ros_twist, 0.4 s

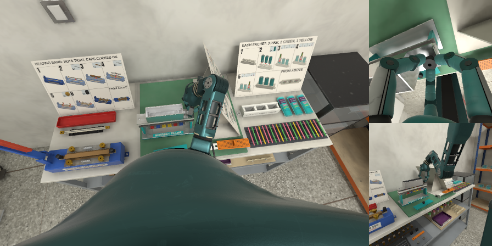R 503 -91 163, -1 10 -99, -79 -61 -5, 18, tips 0 -18 151, 15 8 150, -14 8 150. Base. Head -7 62. Camera 94 -8 823, 47 -6 -88, -12 -99 0

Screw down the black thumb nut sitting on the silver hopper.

twist: {linear: {x: -0.001, y: 0.002, z: 0.000}, angular: {x: 0.00, y: 0.01, z: -0.86}}
gripper: {position: 0.004}
thumb: {thumb_x: 0.000, thumb_y: -0.045, thumb_z: 0.025}
index: {index_x: 0.056, index_y: 0.032, index_z: 0.040}
middle: {middle_x: -0.057, middle_y: 0.031, middle_z: 0.041}
cmd_vel: {linear: {x: 0.000, y: 0.000}, angular: {z: 0.000}}
head: {pan: 0.00, tilt: 0.00}
